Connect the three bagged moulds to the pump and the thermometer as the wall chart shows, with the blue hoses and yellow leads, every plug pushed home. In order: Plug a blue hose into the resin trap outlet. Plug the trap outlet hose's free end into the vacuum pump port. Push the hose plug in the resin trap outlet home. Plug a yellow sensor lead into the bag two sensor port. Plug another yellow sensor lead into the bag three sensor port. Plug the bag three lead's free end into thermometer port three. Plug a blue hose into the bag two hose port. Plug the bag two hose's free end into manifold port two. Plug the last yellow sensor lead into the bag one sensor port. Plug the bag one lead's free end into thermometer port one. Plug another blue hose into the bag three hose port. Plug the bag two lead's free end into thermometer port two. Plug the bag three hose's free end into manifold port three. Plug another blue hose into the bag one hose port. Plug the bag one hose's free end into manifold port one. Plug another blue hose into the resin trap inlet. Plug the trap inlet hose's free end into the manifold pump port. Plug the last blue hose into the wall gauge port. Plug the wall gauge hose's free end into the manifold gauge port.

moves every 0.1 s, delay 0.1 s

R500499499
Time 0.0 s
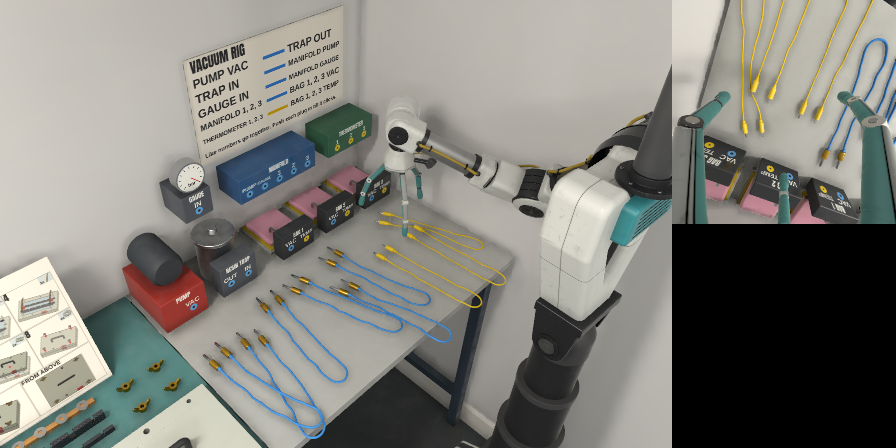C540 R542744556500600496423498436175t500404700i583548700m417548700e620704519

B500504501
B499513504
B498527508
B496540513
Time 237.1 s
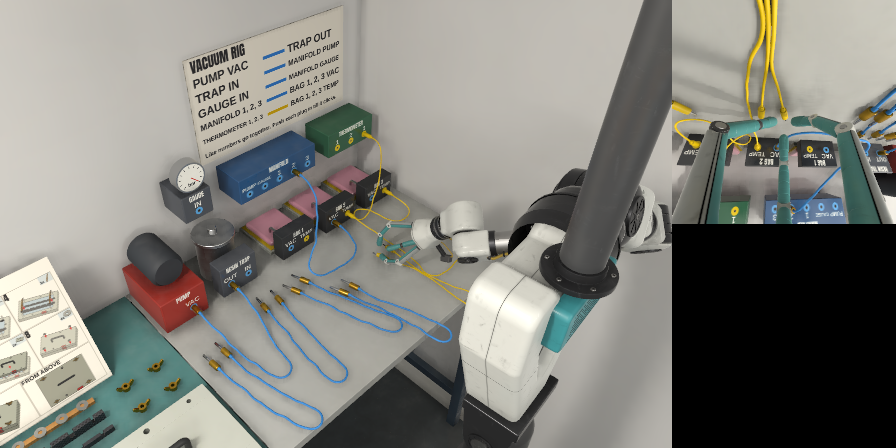C540 R535764536441571538423463449024t500481700i516510700m484509699e656689470

R499502500499498499500
R498505501499496499500
R498507502499495500500t500501500i499499500m501500500
R498508502t500505498i494496498m506497498
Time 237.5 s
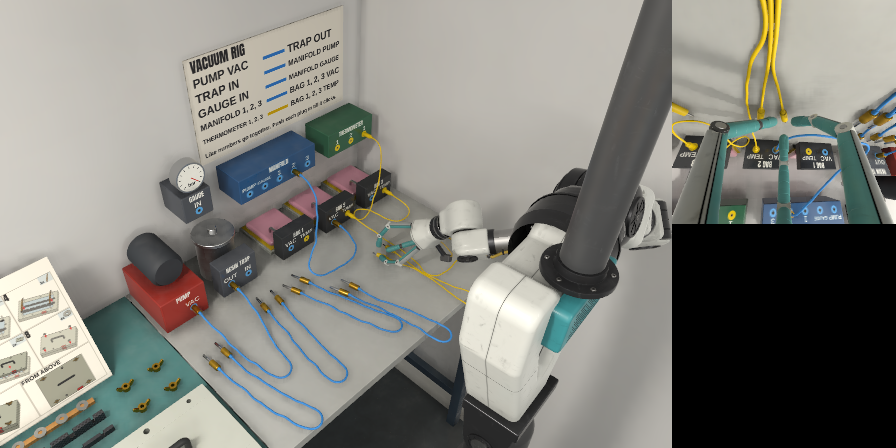C540 R535765536440572536424463447024t500481700i516510700m484509699e655688472

R499509501t500502500i498498500m502499500
R499508500500499500500t500502499i497498499m503498499
R499506499t500503500i496498499m504498499
Rt500500501i501501501m499501501
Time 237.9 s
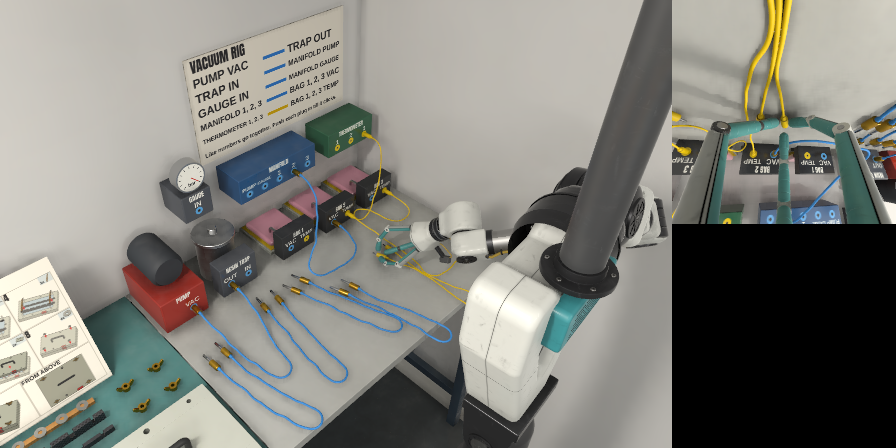C540 R534768537439572534425463445016t500485699i512507699m488507698e654688473

R500501498
Rt500497501
Rt500504500i496497500m504497500
hold
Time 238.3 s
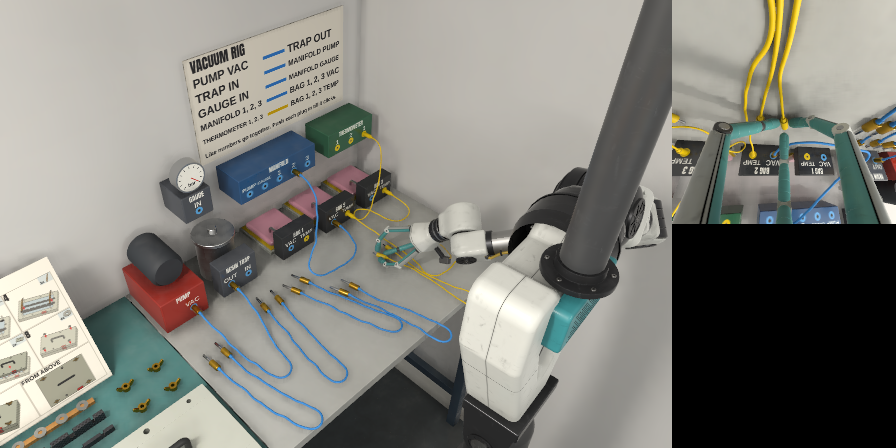C540 R534769537439572534425463445017t500486699i513508700m487508700e654688473

Rt500504500
Rt500502499i495496497m503498498
Rt500503499i494495497m503498498
Rt500505498i493494497m505498498
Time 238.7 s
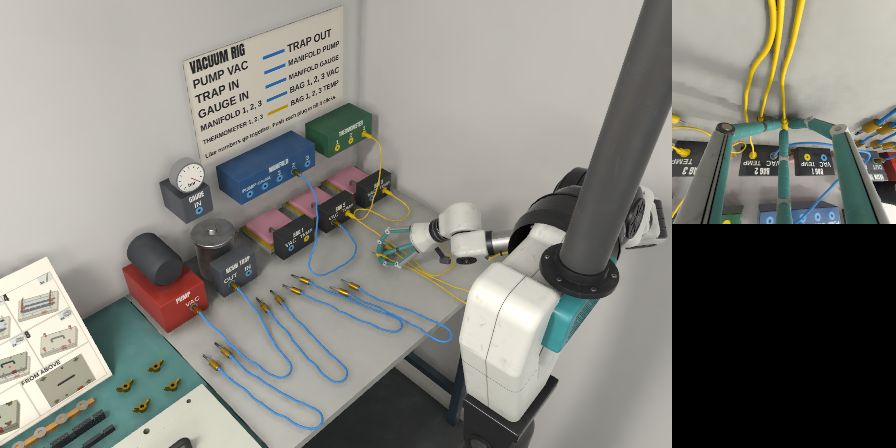C540 R534769537439572534425463445008t500489699i510507699m493504698e654688473

Ri495494498m503499500
Rm503499500
Rt500504499m502499500
Rt500505499i494493498m503498499
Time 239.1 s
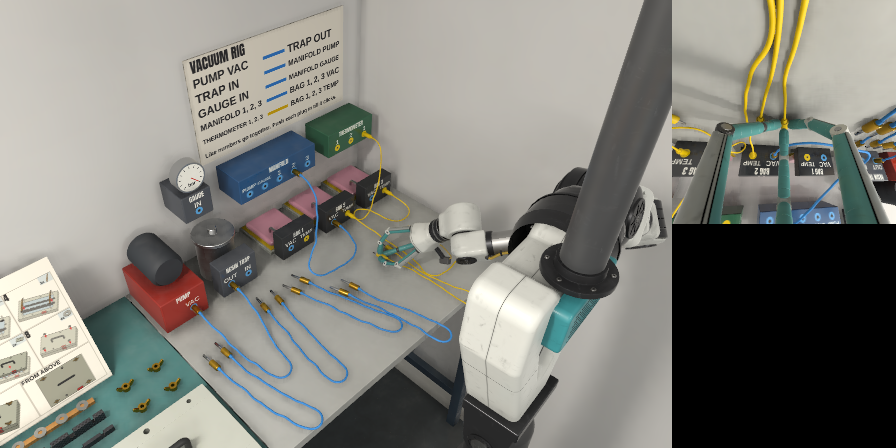C540 R534769537439572534425463445007t500489699i509507699m494504698e654688473

Rt500504499i496495498m502499499
Rt500501500i499498500m501500500
Rt500499500i501500500m499500500
Rt500498500i501501500m498501500
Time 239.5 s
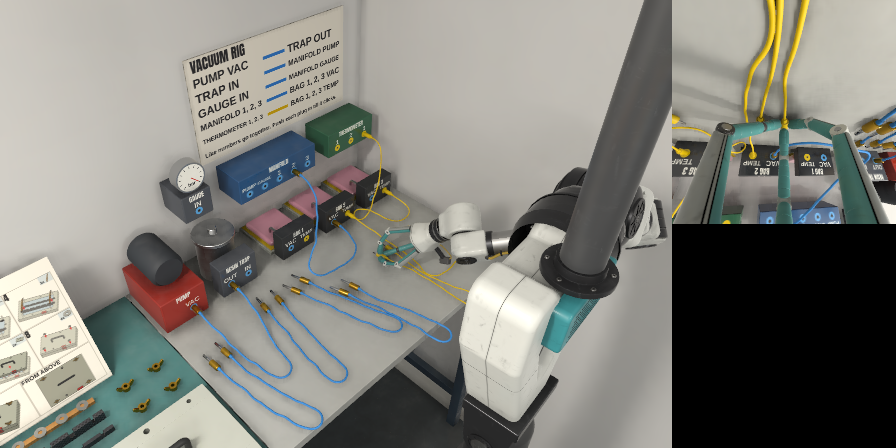C540 R534769537439572534425463445008t500489699i510508700m494504698e654688473

Rt500497500i502501499
Rm498501500
Rt500497500
Rt500497500
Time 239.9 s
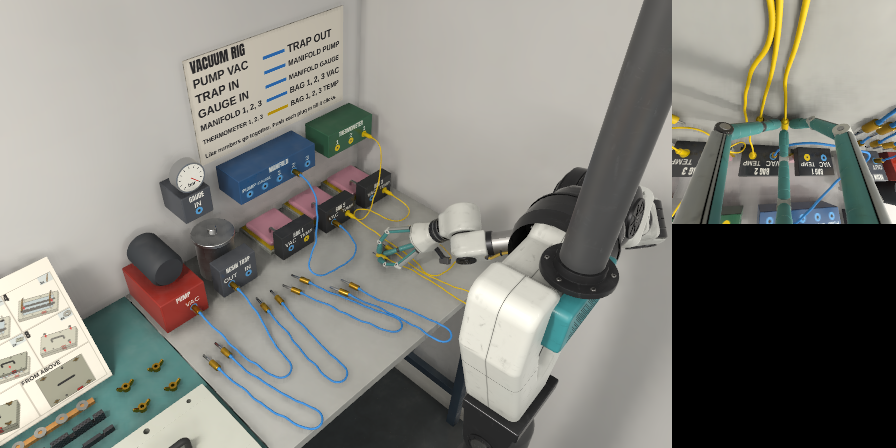C540 R534769537439572534425463445011t500488699i512509699m492505698e654688473

Rt500496501
R500500499
R499501499t500498501i499498500m500500501
Rt500502501i497496500m501500501
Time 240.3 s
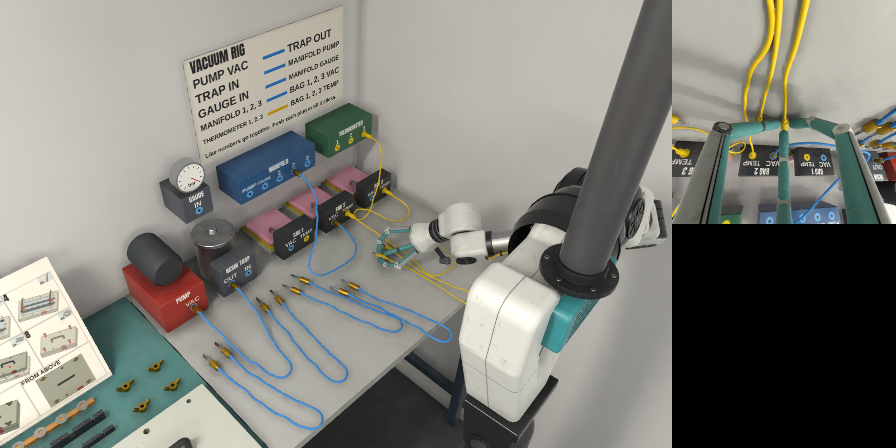C540 R534769536439572534425463445012t500487698i512509699m491505698e654688473

R499502499
Rt500498501i500498500
Rt500501499i495495497m505497498
Rt500502499i494495497
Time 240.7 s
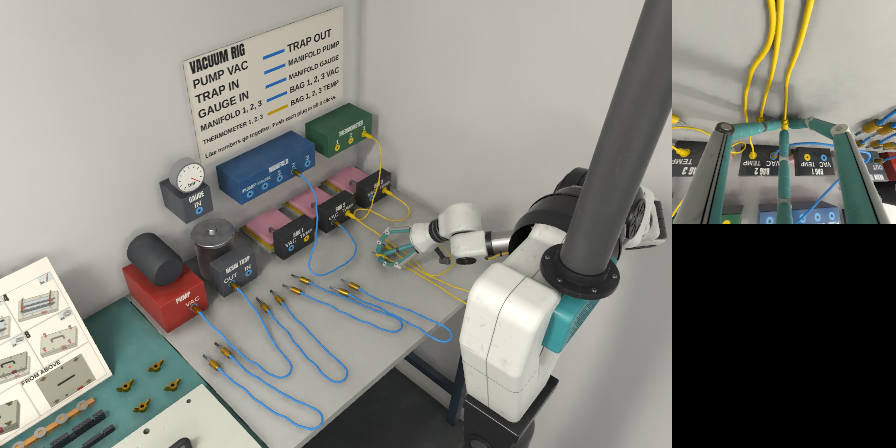C540 R534769537439572534425463445010t500489699i510508700m492505699e654688473

R500502499t500503499i493495498m506497498
Ri495495498
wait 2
R500496499
R499490498
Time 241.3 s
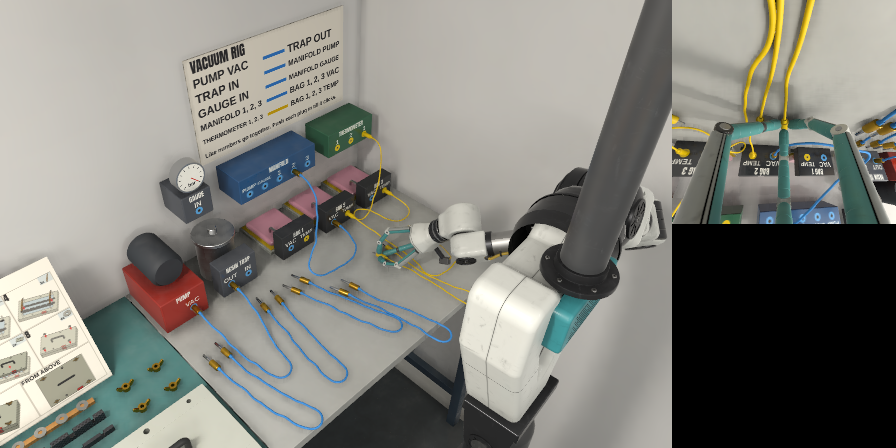C540 R534769537439572534425463445008t500489698i509507699m493504699e654688473

R499482498
R498476498500501500500i496496499m501500500
R493473496501502500500m499500500
R486473494501504500500
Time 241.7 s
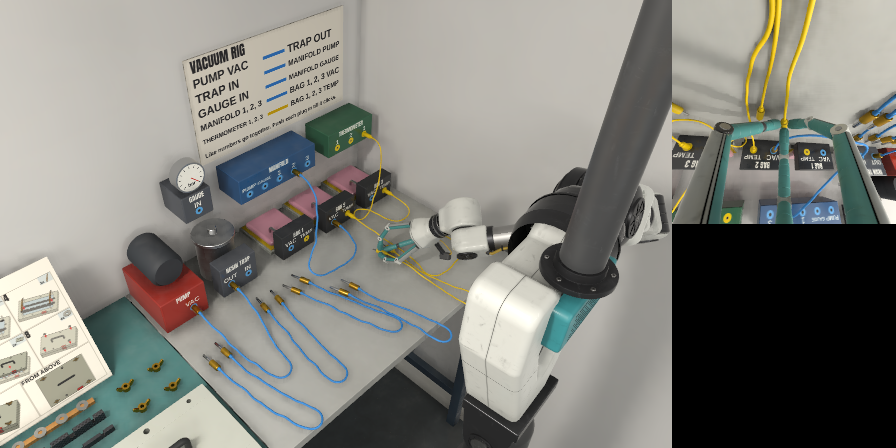C540 R534764537440572534425463445007t500488698i510507699m495503698e655686474

R477474493501505501500i496495498
R470476493501505501500
R467483492500505501500
R467488494501505501500
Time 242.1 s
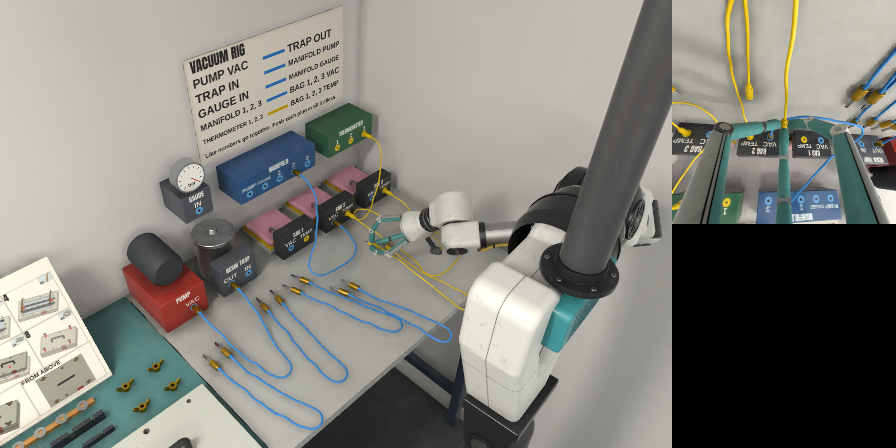C540 R527756535441571538423463449007t500488698i509507699m494503698e652688474

R468495495500505500500
R469499497501505500500
R468502500501504500500
R467505501501504501500
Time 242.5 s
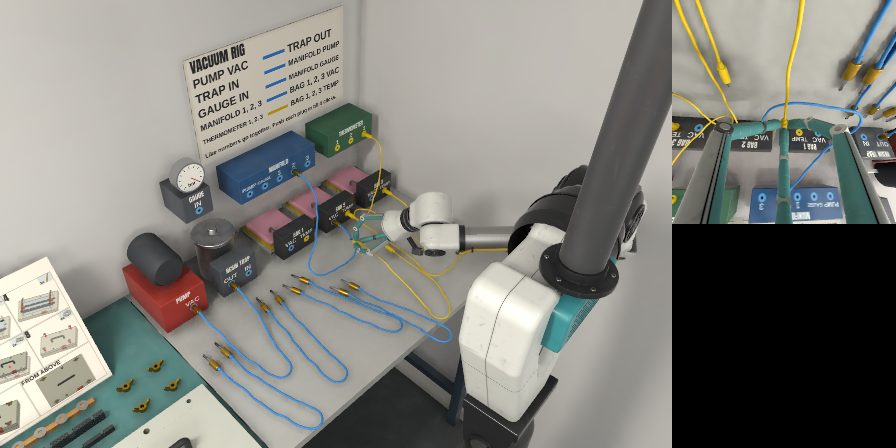C540 R516755534443571541420463453007t500488698i509507699m494503698e643697473

R466505503501504501500
R466506504500504501500i497494498
R466506506
R467506507500503501500
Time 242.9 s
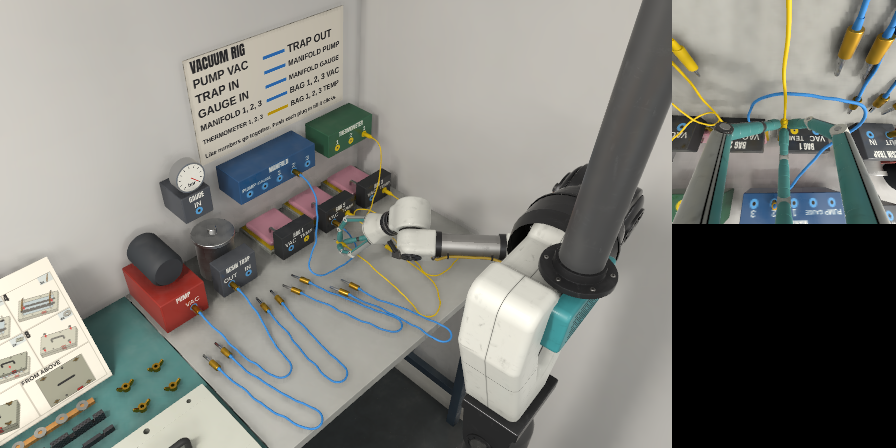C540 R505757536444570544418462457007t500488698i510506699m494503698e631705472

R469507508501503500500i496496498m502499499
R471508508
R474508508501502500500
R477508508m500500501
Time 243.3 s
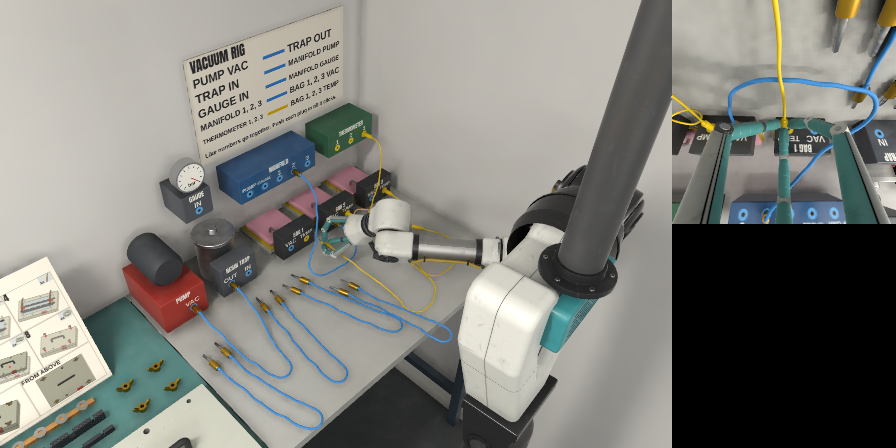C540 R495760539445570546417462459007t500488698i510506699m495503698e619710472

R483507507
R487505505500501501500
R493502503
Rt500503500i496497498m502499499
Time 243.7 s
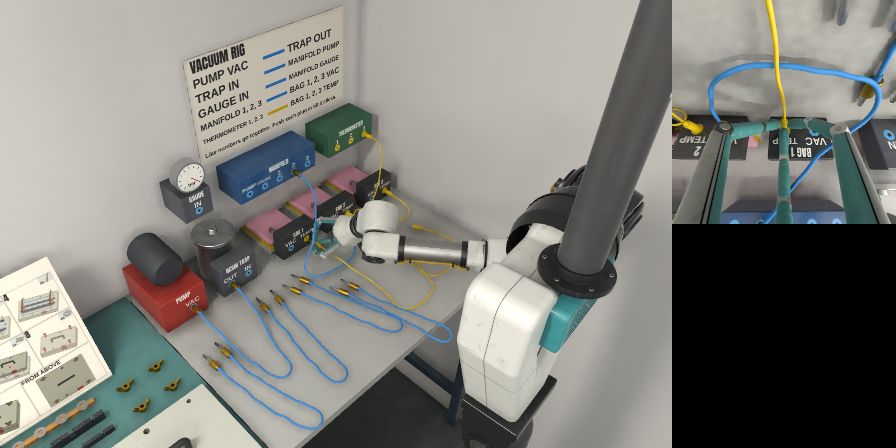C540 R489763542446570547417462460007t500488698i510506699m495503699e611711471

hold
hold
hold
Ri495496499m502499500
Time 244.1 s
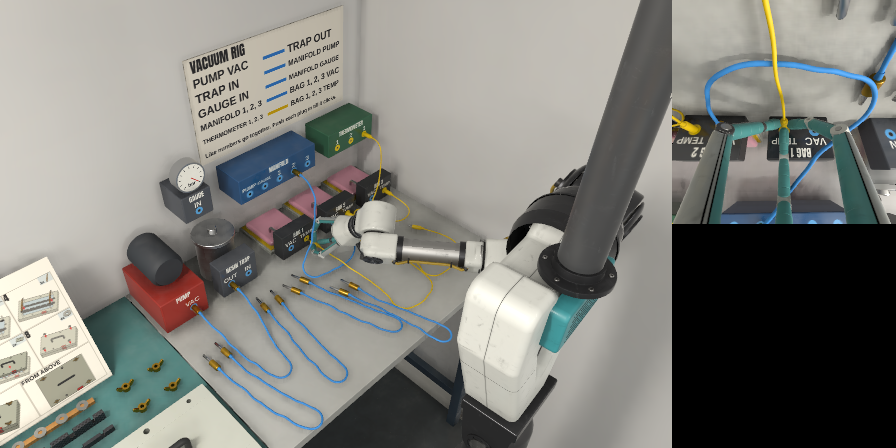C540 R488763542445570547417461460006t500488699i509507699m495503698e610712471

R499498498501502500500
R498497498501505501500
R498497498t500504499m503498499
R498497499
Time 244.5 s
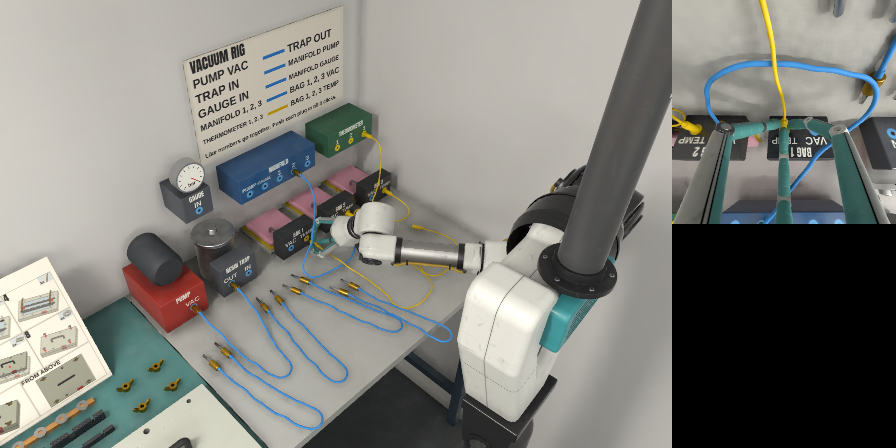C540 R488763542447569549416461462006t500488699i509507700m495502699e609712470

R499498500501501500500
R499498501
R498498501
R497498501
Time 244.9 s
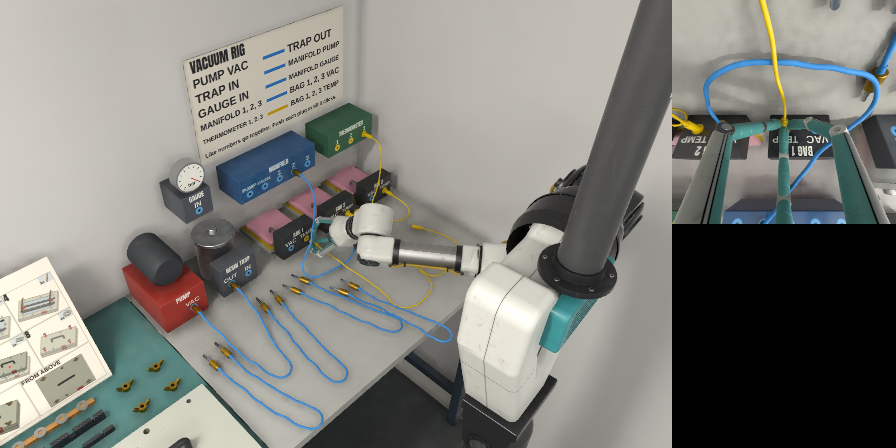C540 R488762543447569550415461464005t500488699i509507700m496502698e608713469

R497498501
hold
R499499500t500500501i501500501m495504502
hold
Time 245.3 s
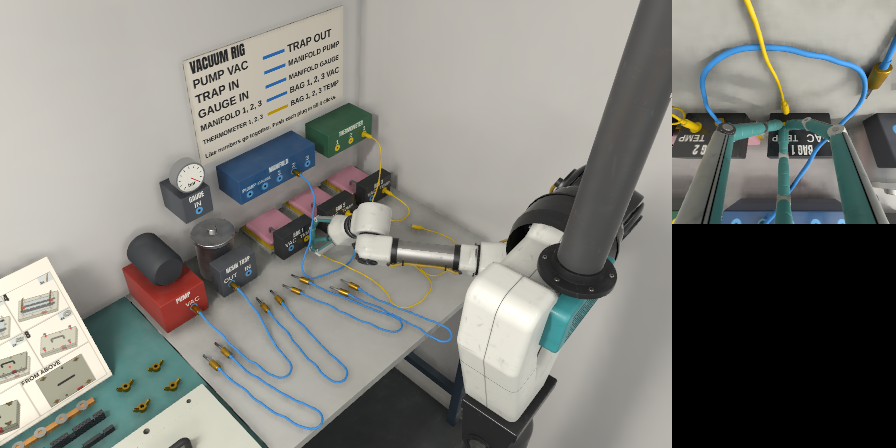C540 R487762543447569550415461464001t500491699i507504699m497501698e607713470

Rm496503501
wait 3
R501500497500499500500t500498500i502501500m498501500
R502501496500497500500
R503503496500495500500t500496500i504502500m496502500
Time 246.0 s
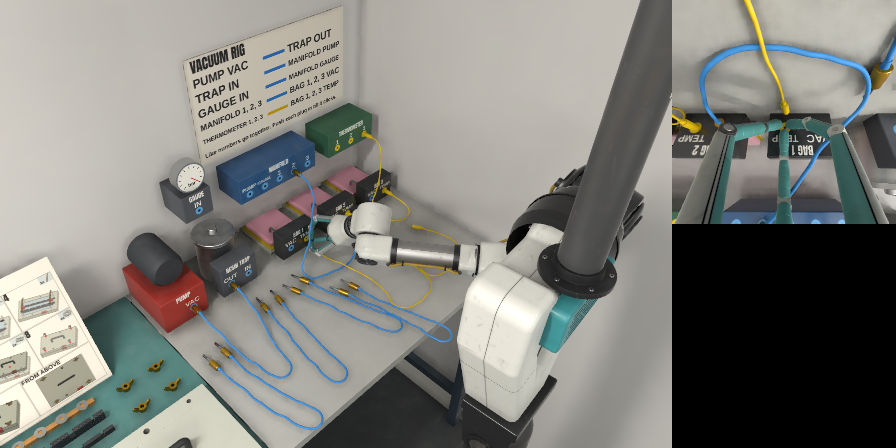C540 R487762543447569550415461463007t500490700i508505700m492505700e607713470

R503504496501493501500t500498500i502501500m498501500
R503506497501492501500t500495500i505503500m495503500
R503507497501492501500
R502507498500494500500
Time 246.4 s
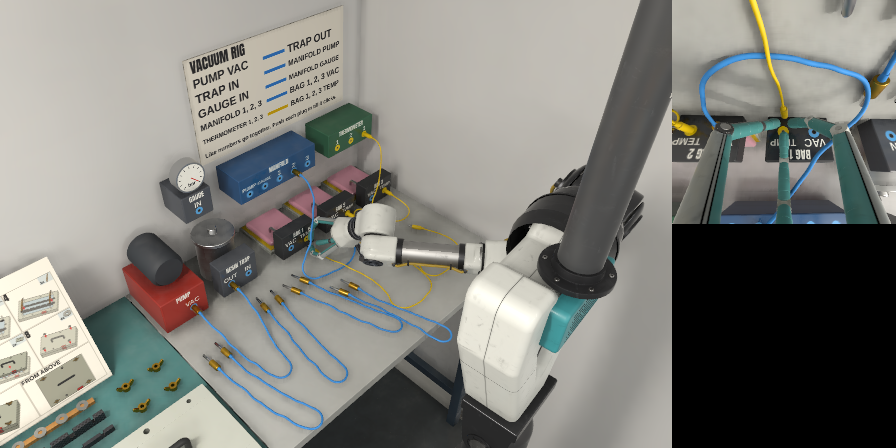C540 R488764542443568547418461458016t500486700i512507700m488507700e610712471

R501508498i500500499m500500499
R500507499m501500500
R500506499
R499504499
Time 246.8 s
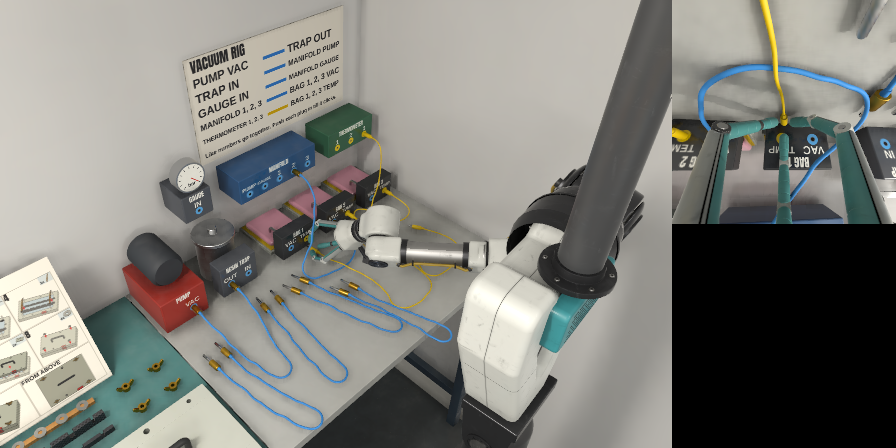C540 R488767542441568543421461453021t500483700i514508699m486508699e612711472

R499503499t500502500i499499501m501499500
R499502499t500505498i496497499m505497498
R500502499t500505498i495497498m505496498
Rt500499500i501501500m499500500
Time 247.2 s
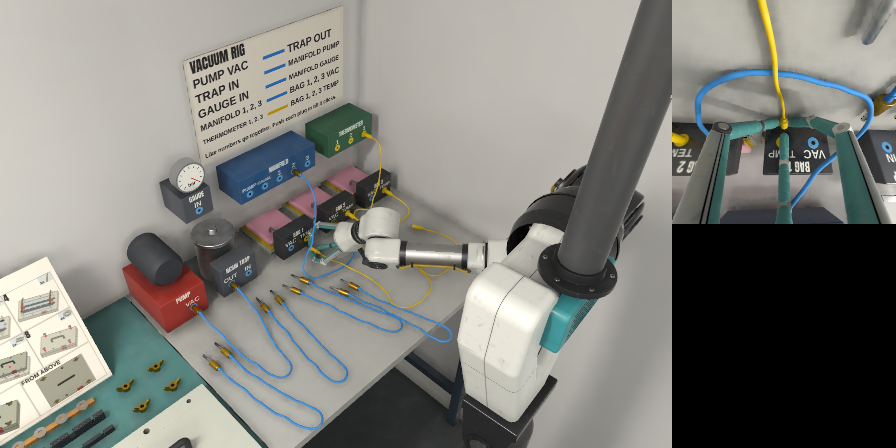C540 R488769542441568543421461453016t500486699i513507699m487507699e611711472

hold
Rt500496501m500501501
R500500498m503499501
hold
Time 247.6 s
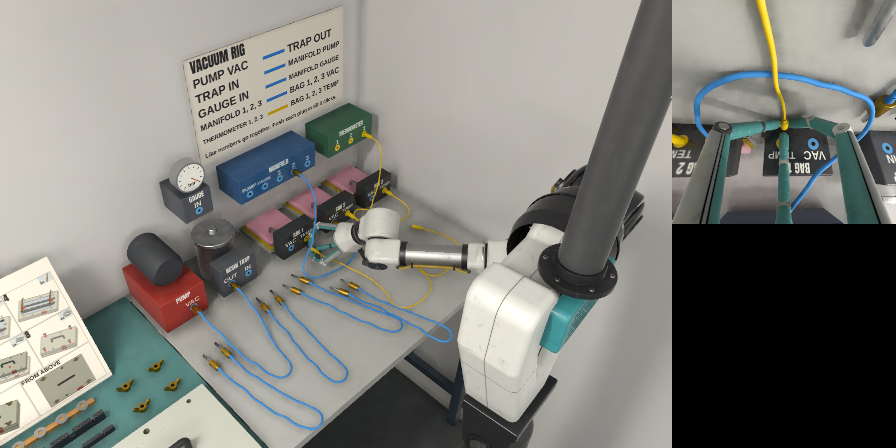C540 R488769542441568543421461453015t500487698i512508699m487507699e611711471

Rt500498501i500499500m500499500
R500501499t500502500i496497499m504498498
hold
Rt500502500i496497499m503498499
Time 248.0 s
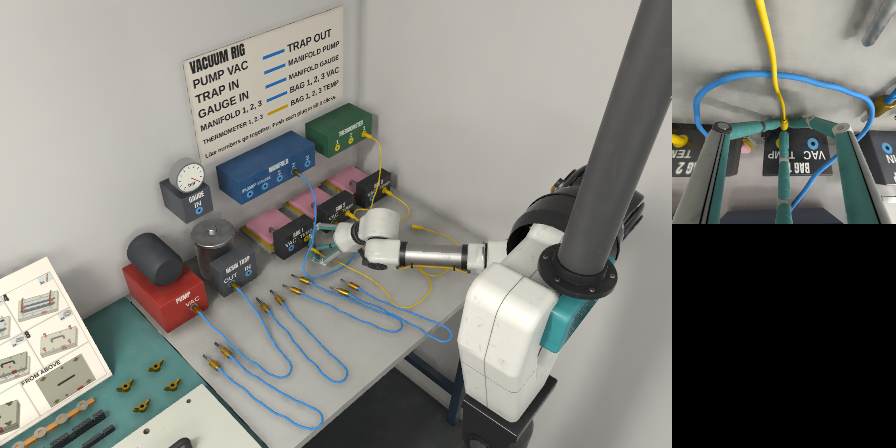C540 R488769542441568544421461453012t500487698i512507699m491505699e611711471

hold
Rm501499500
Rt500502500i497497499
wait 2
R499502498
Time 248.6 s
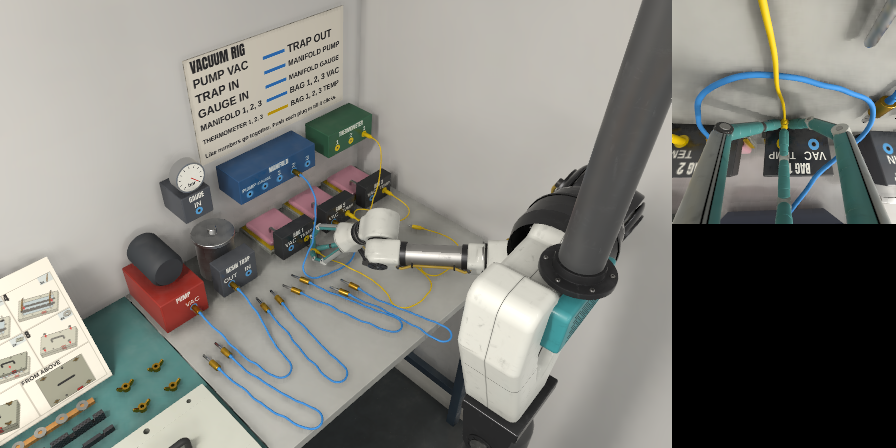C540 R488769542441568544420461453008t500488698i510507699m494504698e611711471

R499503498
R500504498
hold
R499504498i497495499m502499500
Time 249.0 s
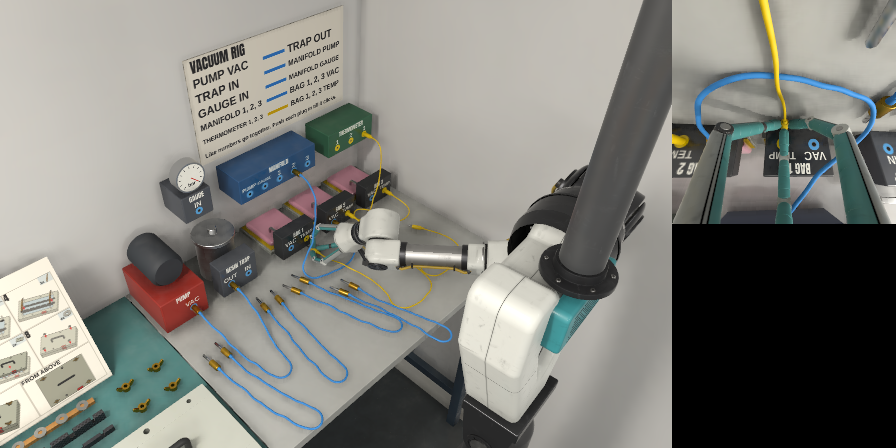C540 R488769542441568544421461453008t500489698i510507699m494504698e611712471

R499504498
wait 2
R500502498
R500500497500501500500
R500496496499502500500
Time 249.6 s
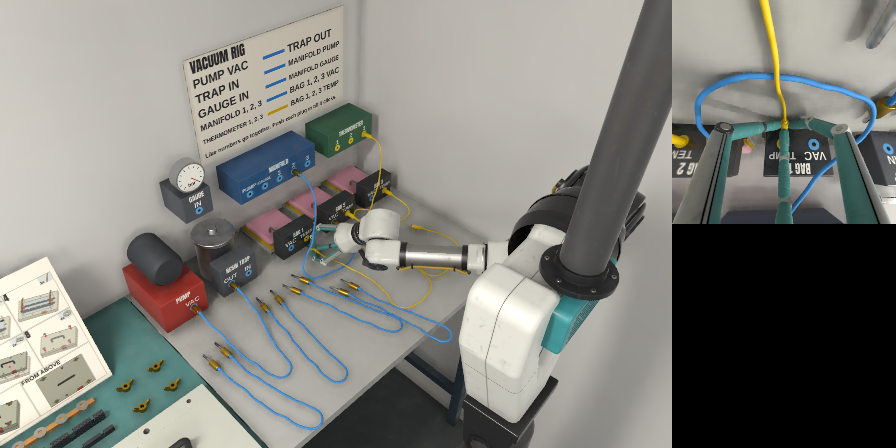C540 R488769542441568544421461453008t500489698i510507699m494504698e611712471

R501493496499503500500
R501489496499504500500
R501486497500504499500
R501485497500505499500
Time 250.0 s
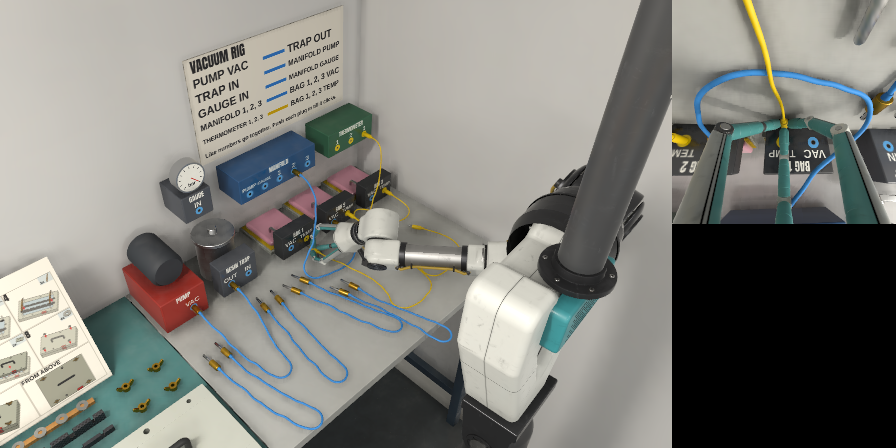C540 R488768542442568545419461456008t500488699i510506699m495503698e611712470

R501486498500504499500
R500489499t500504499i495497498
R499492500500502500500
R499495500
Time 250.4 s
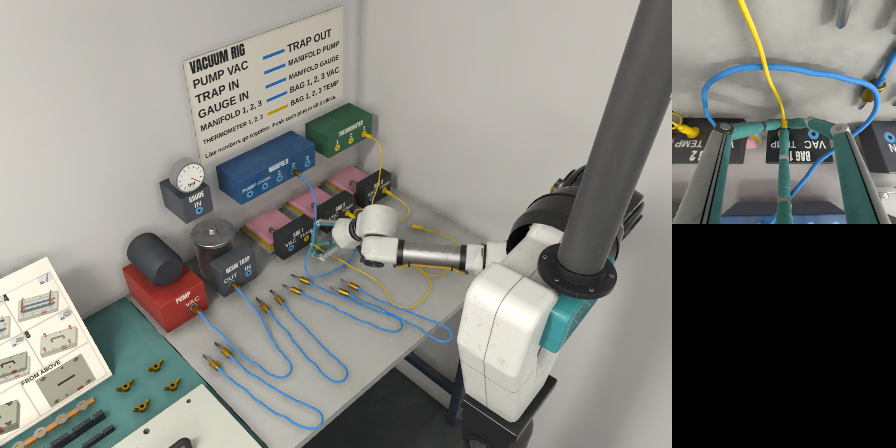C540 R488764541445569547417461460007t500488699i510506699m495503698e610712470

hold
hold
hold
R500498499501500501500
R500498499503500502500
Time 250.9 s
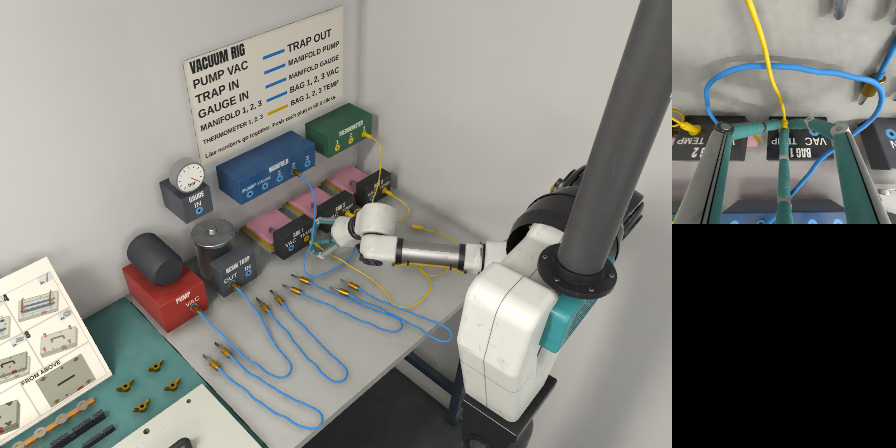C540 R488763542445569548417461461007t500488699i510507699m495503698e610712470

R500498499504500503500
R500497498504500504500
hold
hold
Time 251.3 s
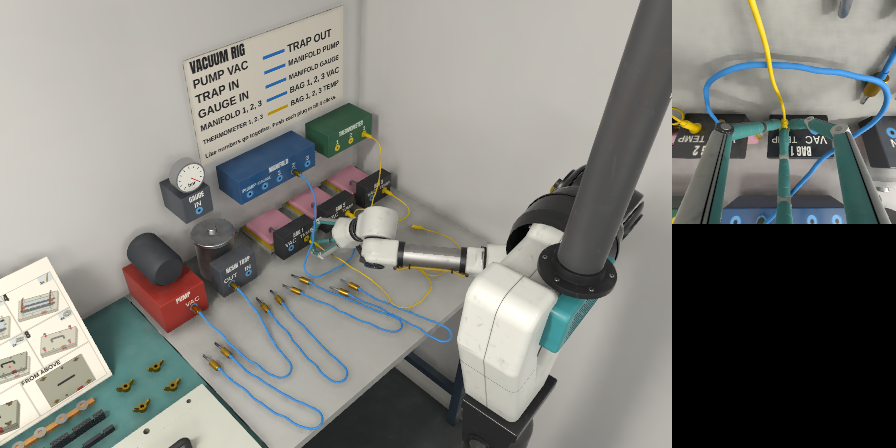C540 R488763542444566550418460460007t500488699i510507699m495503698e610714468

hold
R500499499
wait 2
R500499499
R501500499
hold
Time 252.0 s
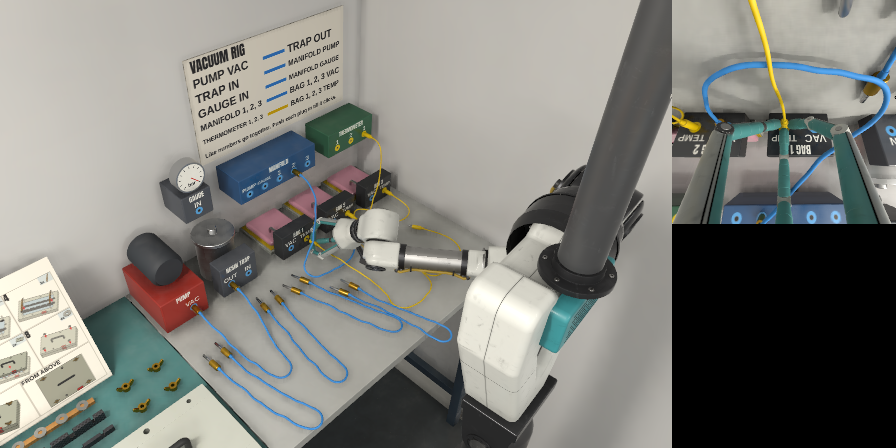C540 R488762542443564551418459459007t500488699i510507699m495503698e611714468

hold
hold
hold
R499498500
hold
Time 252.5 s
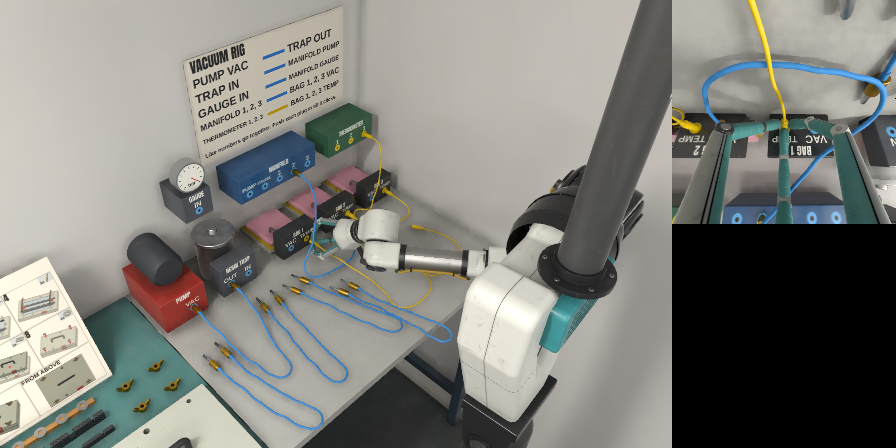C540 R488763542443564551418459459007t500488699i510507699m495503698e611714468

R498498501
hold
R498498500
R498499500
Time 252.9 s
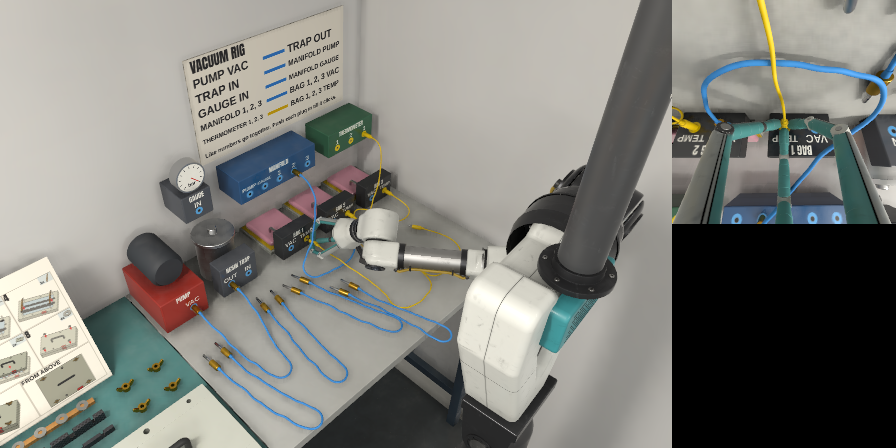C540 R488763543443564551418459459007t500488699i510507699m495503698e610714468

hold
hold
hold
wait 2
R499498500
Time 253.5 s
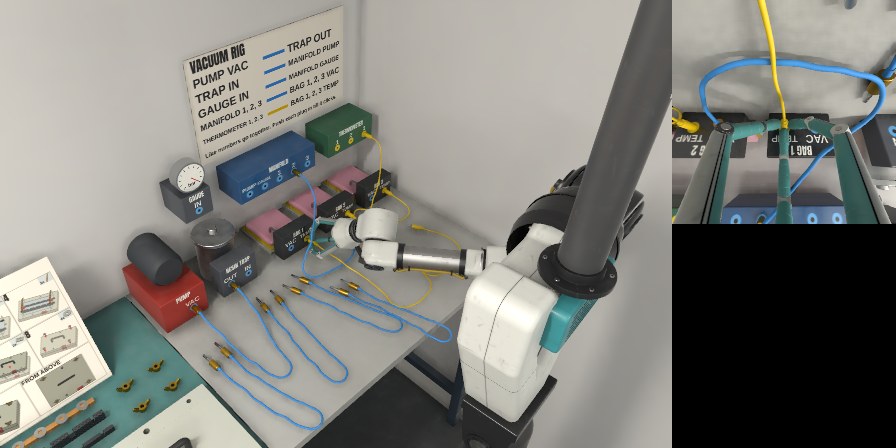C540 R487763543443564551418459459007t500488699i510507699m495503698e610714468

R498498500
hold
hold
hold
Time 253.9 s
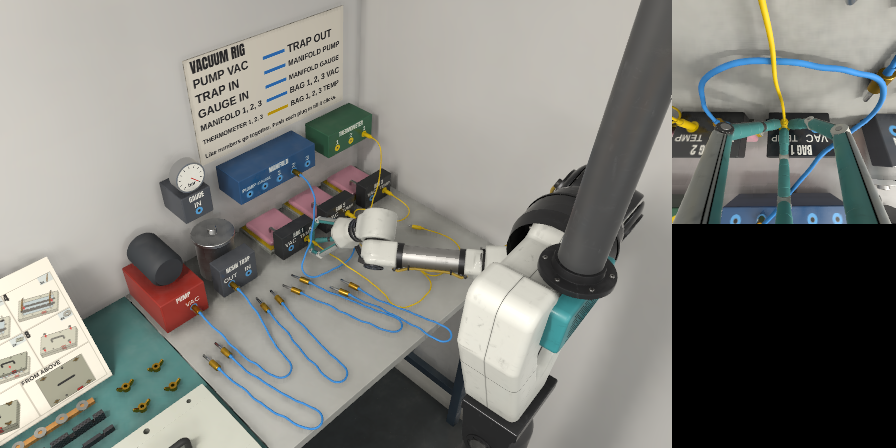C540 R487763543443564551418459459007t500488699i510507699m495503698e609714468

Rm501499499
Rt500501500i498498500m498501500
Rt500497500i503500500m493504501
Rt500494501i506502501m490506502
R500499499t500494500m492505501
hold
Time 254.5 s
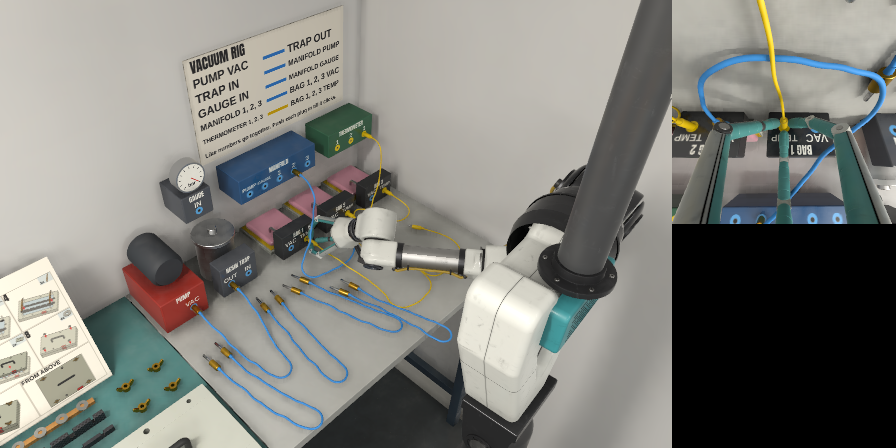C540 R487763543443564551418459459016t500485699i513507699m489507699e609714468

Rt500499500i501501500
hold
R500499499
R500500498502500501500
R500502498503500503500
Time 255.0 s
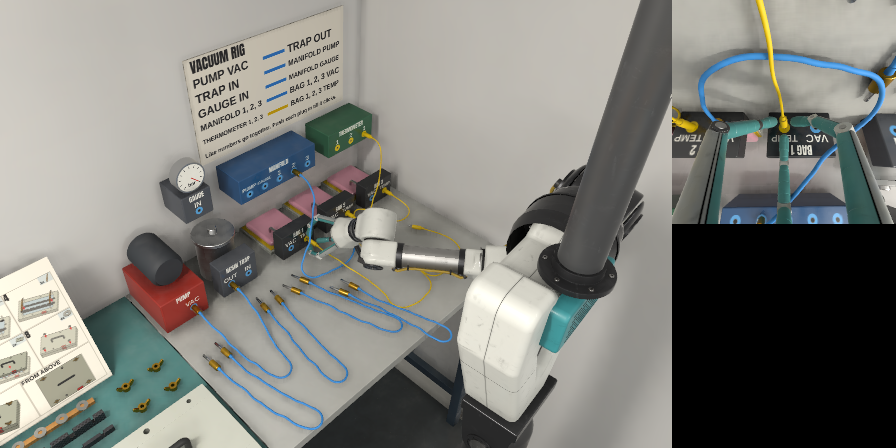C540 R487763544443564551418459459024t500481700i516509700m484509699e609714468

R501504497505501505500
R502505496507502507500
R502507495508502508500
R502507495509502508500
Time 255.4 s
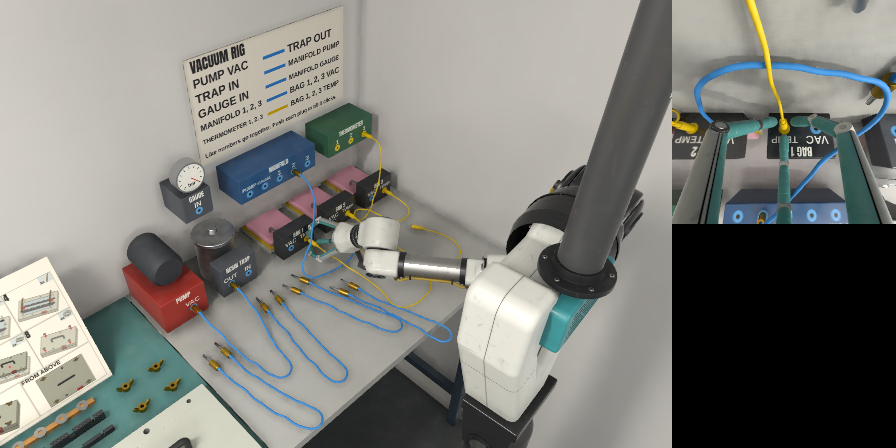C540 R487764543440558555420457458024t500481700i516509700m484509699e610716464

R501506495508501507500
R501505496506501505500
hold
hold
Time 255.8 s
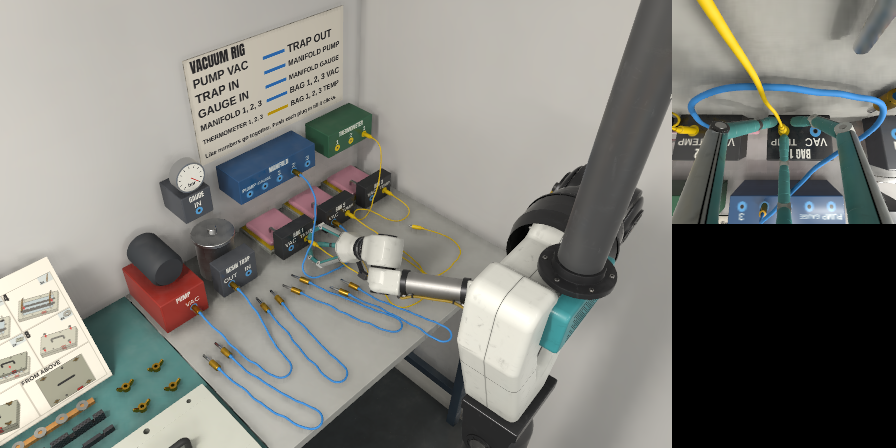C540 R487766543437549560423455455024t500481700i516509700m484509699e609722454

hold
hold
R501498499t500502500i498499500m501499500
R503497499t500504499i494496498m505497499
Rt500502500i498499500m501499500
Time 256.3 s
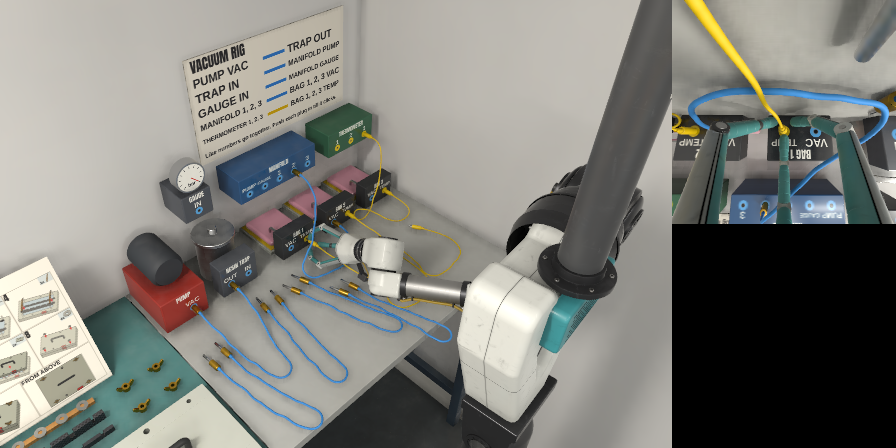C540 R487766543436548560423455455022t500483700i515509700m485509699e608723452

Rt500504500i496498500m504498500
Rt500504501
Rt500505500i496498500m504498500
Rt500505500i496497500m499500500
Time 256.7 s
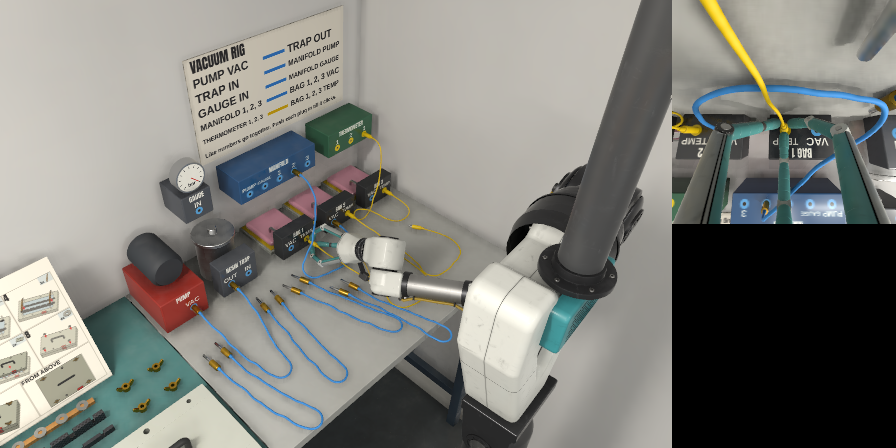C540 R488766543436548560423455455013t500488700i511506700m488507699e609722452

Rt500503499i497498499m503498499
Rt500509496i489494495m512493495
Rt500512495i485491493m516491493
R499497498t500511496
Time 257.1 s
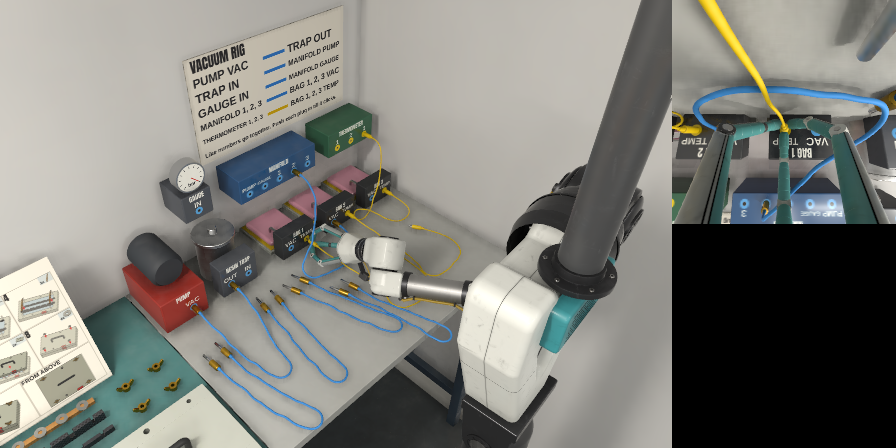C540 R488766543436548560423455455009t500490699i509506699m489506699e609722452

R498496498
Rm514492495
hold
hold
